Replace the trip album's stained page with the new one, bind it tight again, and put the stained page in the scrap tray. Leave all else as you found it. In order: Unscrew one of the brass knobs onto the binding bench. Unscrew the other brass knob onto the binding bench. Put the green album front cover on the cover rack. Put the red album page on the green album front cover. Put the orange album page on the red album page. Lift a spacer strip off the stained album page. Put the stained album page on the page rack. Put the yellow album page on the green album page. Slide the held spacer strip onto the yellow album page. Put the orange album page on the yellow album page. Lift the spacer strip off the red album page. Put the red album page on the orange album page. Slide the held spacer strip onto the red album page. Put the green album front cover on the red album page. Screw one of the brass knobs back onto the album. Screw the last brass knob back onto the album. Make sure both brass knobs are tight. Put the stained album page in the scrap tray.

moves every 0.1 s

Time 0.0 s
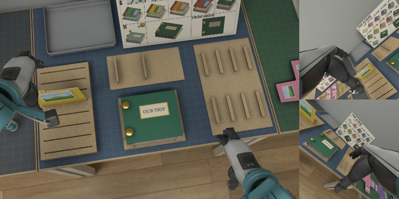C572 R548677267501600500487500599096t515488623i521606624m504606625e597674210 L444644301500600499513499401096t515512623i521394624m504394625e399643249

hold
B505497500
B515490500
B527482500
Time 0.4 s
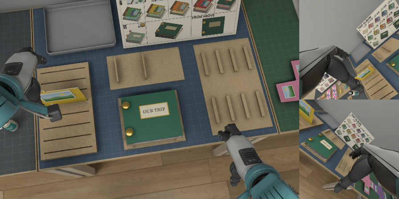C572 R550677271501600501487499599096t515488623i521606624m504606625e599674213 L446644305500600500513500401096t515512623i521394624m504394625e400643252

B533478500
B530480501
B519487501
hold
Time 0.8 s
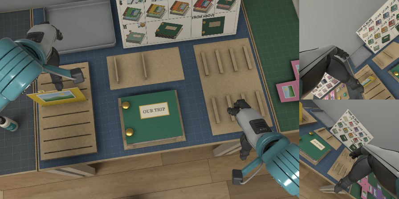C572 R556678285500600500487500599096t515488623i521606624m504606625e605674227 L453645319500600499513499401096t515512623i521394624m504394625e407643266

hold
hold
hold
hold
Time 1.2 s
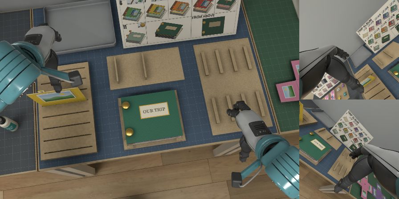C572 R556677283501600500487500599096t515488623i521606624m504606625e605674227 L452644317500600499513499401096t515512623i521394624m504394625e407643265

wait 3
Ri501500500
Ri502500500m501500500
Rm502500500
hold
Ri501500500
